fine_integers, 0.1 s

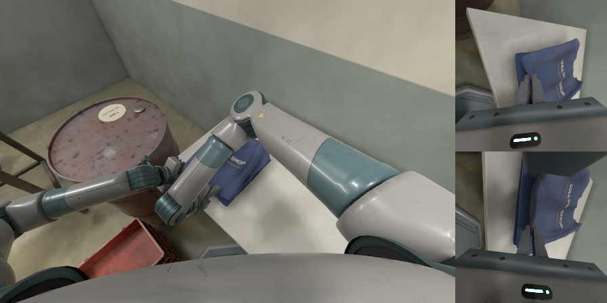R 405 16 888, 48 -47 -74, 51 -54 67, 7. L 499 112 889, 46 -48 -75, 53 -53 67, 7. Base. Head -5 55. Camera 128 -4 1558, 57 -5 -82, -9 -100 0
40474,1563,88842,22671,9163,3755,691,49870,11152,88875,22563,9295,3352,729,0,0,0,-886,9600

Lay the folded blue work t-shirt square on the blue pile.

39770,2282,88330,22197,9004,3883,722,49169,11872,88347,22095,9125,3480,765,-3,10,5,-908,9590
